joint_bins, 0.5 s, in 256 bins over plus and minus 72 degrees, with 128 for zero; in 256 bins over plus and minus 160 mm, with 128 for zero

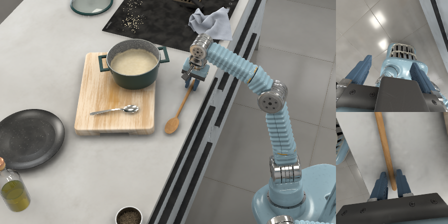R joints 114 -3 70 58 -12 99 86, 303 -581 926, 11 -12 -99, 70 -70 16, 24. L joints -29 13 -6 59 -19 115 16, 424 202 961, 0 0 -100, 0 -100 0, 94. Torso joints 255. Camera 878 579 2284, -24 -60 -76, -92 40 -2

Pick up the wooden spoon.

128 127 126 129 130 127 127 0 128 128 128 128 128 128 128 255 128
